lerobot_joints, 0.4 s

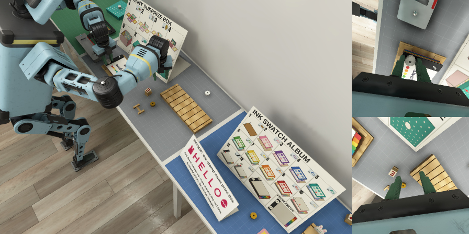R joints -32 112 64 92 -80 91 -39, 501 -470 112, 0 0 -100, 87 -50 0, 46. L joints 120 -12 -90 86 -89 90 -166, 373 -158 50, 0 -1 -100, 99 10 0, 29. Torso joints 379. Base. Camera 7 -1226 1168, 33 42 -84, 79 -61 0
{"right_j1.pos": -31.8, "right_j2.pos": 111.5, "right_j3.pos": 63.7, "right_j4.pos": 91.7, "right_j5.pos": -79.6, "right_j6.pos": 91.0, "right_j7.pos": -39.0, "right_grip.pos": 42, "left_j1.pos": 120.3, "left_j2.pos": -12.3, "left_j3.pos": -89.8, "left_j4.pos": 85.9, "left_j5.pos": -88.7, "left_j6.pos": 89.7, "left_j7.pos": -166.0, "left_grip.pos": 26, "t1.pos": 379.3, "forward.pos": 0.0, "left.pos": 0.0, "turn_left.pos": 0.0}

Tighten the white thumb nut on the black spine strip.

{"right_j1.pos": -31.8, "right_j2.pos": 111.5, "right_j3.pos": 63.7, "right_j4.pos": 91.7, "right_j5.pos": -79.6, "right_j6.pos": 91.0, "right_j7.pos": -39.0, "right_grip.pos": 42, "left_j1.pos": 120.4, "left_j2.pos": -12.2, "left_j3.pos": -89.8, "left_j4.pos": 86.0, "left_j5.pos": -88.7, "left_j6.pos": 89.6, "left_j7.pos": -159.5, "left_grip.pos": 34, "t1.pos": 379.3, "forward.pos": 0.0, "left.pos": 0.0, "turn_left.pos": 0.0}
